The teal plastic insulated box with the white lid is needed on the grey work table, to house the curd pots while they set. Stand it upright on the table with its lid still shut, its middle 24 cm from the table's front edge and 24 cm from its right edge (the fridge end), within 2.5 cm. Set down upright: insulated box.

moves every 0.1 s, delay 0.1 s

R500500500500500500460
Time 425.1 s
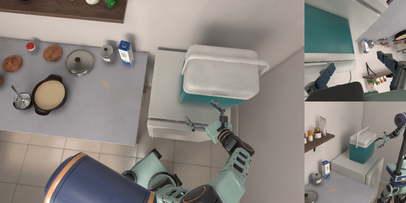C574 R549712300461556573415508448138e522612218

R502499499500500499460
R504497497500499498460
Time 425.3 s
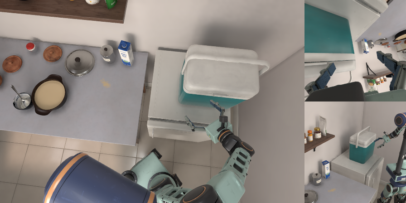C574 R549712300461556573415509448129e521612218

R509493495500497496460
R515489494500496494460
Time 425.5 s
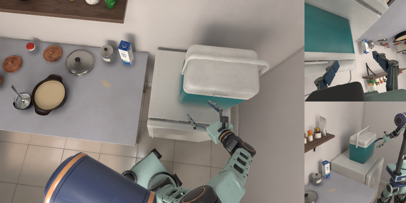C574 R551711299461557572416511446102e521612217

R521483494500495491473
R527477495501493488500
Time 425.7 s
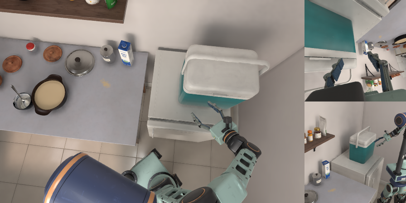C574 R555707298462560571419516443075e520611216

R530472500501492486500
R531469507501491485500
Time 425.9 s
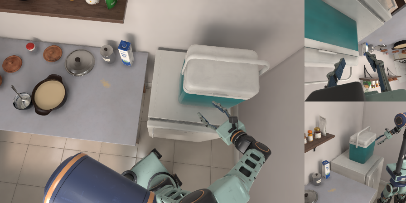C574 R562701297465563569425525439075e520611216

R528468515501491485500
R525468521500492485500
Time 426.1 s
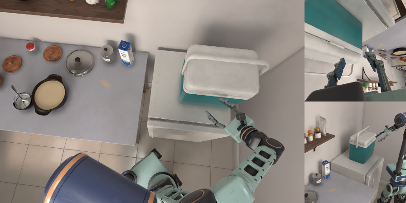C574 R568694300467567567433534434075e520611216

R523469526501492485500
R519471529501491485500
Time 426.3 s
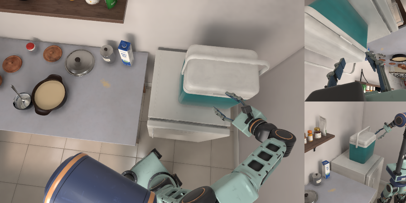C574 R573687306471570565442541430075e522612218

R517473532501491485500
R515474536501492485500
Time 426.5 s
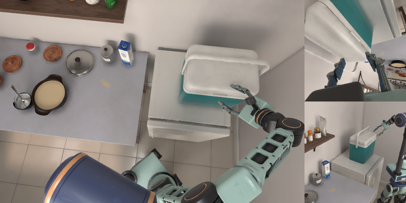C574 R577681313474573563452547426075e524613221

R514476538502492484500
R512479539502491485500
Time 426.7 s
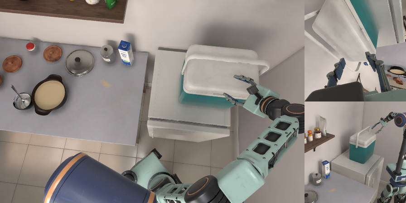C574 R581676321479576562463552423075e526614224

R510482539502492486500
R509486537502493487500
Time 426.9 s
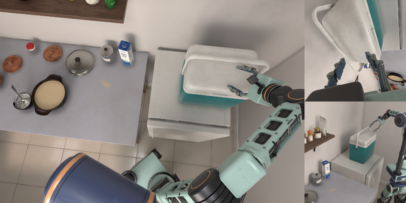C574 R583672330483578561475556421075e530616229

R506491531502494489500
R504494525501496491500
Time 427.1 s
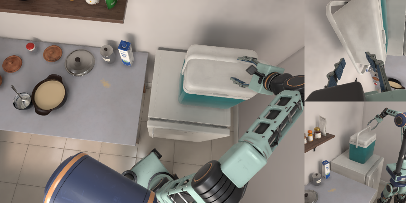C574 R584670337486578561484559421075e532617233

R503497518501497493500
R502499512501498496500
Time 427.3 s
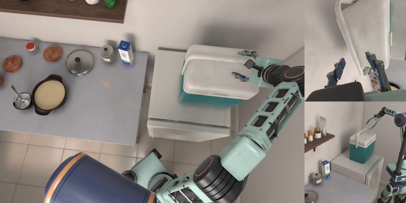C574 R585669341489579560489559420075e533619235

R501500506501499498500
R500500502
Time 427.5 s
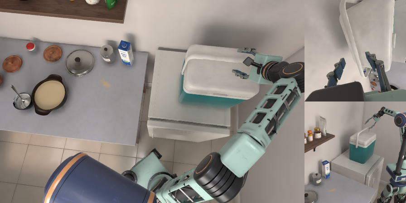C574 R585669343490579561491560420075e533619236

hold
hold
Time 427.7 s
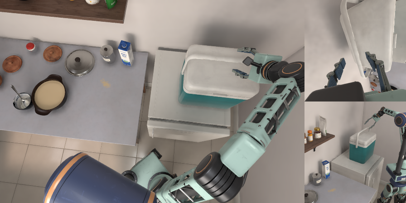C574 R585669343490579561491560421075e533619236

R501501501
R500504502
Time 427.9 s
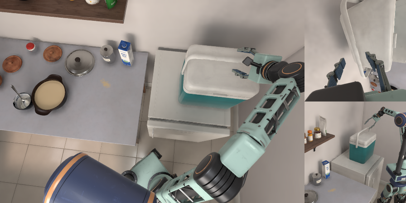C574 R585669343490579561491560421075e533619236

R500508504
R499515509
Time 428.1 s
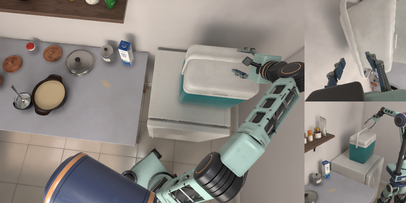C574 R585671344490579561491560421075e533619236

R498521514500500500487
R497526518
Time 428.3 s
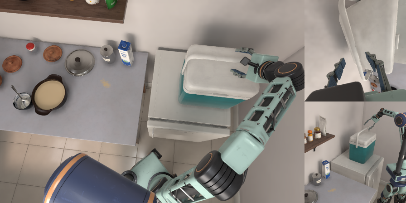C574 R585675347490579561491560421074e534620238

R497527519500500500479
R497523517
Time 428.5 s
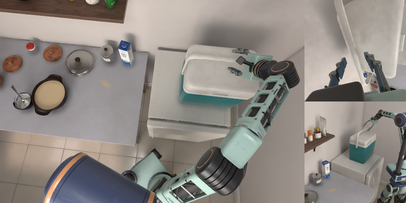C574 R584681351490579561491560421054e535622241

R498518514500501500496
R498512510
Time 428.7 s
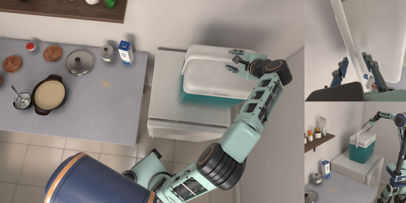C574 R584685354490579561490560421050e536623243

R499507505
R500503502
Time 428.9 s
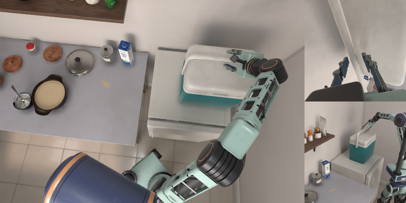C574 R583687355490579561490560421050e537624244

hold
hold
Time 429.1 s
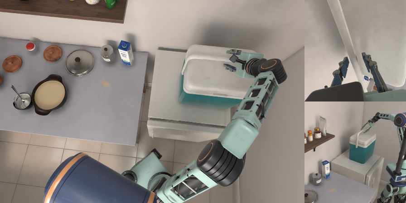C574 R583687356490579561490560421050e537624244

R500500500500500500460
R500500499500500500460
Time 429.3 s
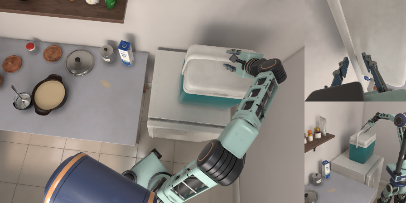C574 R583687356490579561490560421048e537624244

R500500499500500500460
R500499500500500500462
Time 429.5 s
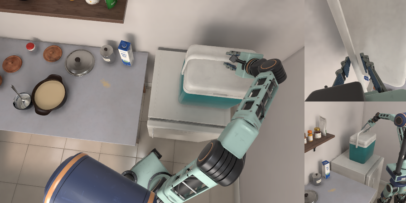C574 R583687355490579561490560421024e537624244

hold
hold
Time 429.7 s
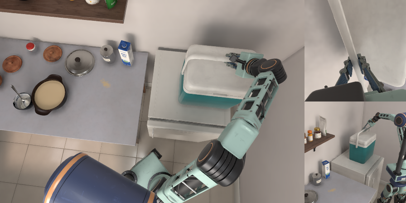C574 R583687356490579561490560421018e537624244

hold
R500499500
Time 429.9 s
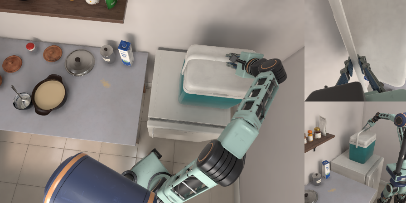C574 R583687355490579561490560421016e537624244

R500497500
R500494500
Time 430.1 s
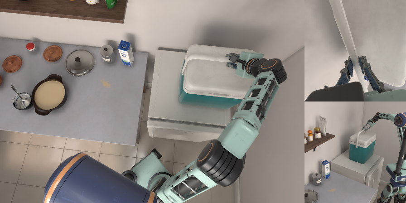C574 R583687356490579561490560421015e537624244

R500490499
R500486499500500500500
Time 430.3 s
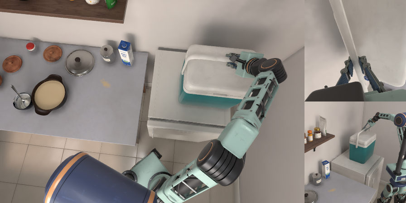C574 R583687356490579561490560420015e536624244

R500482498
R500477497
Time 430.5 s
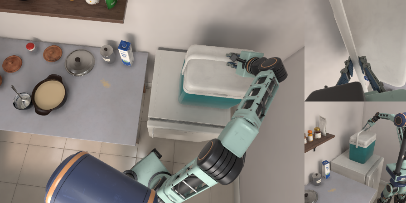C574 R584686356490579561490560420015e536624244

R498474496
R498469494
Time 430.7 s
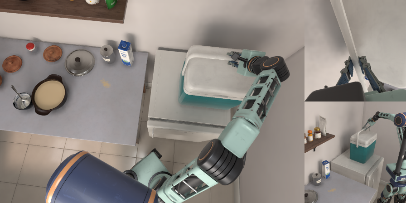C574 R584683356490579561490560421014e536623244

R498472495
R499478495
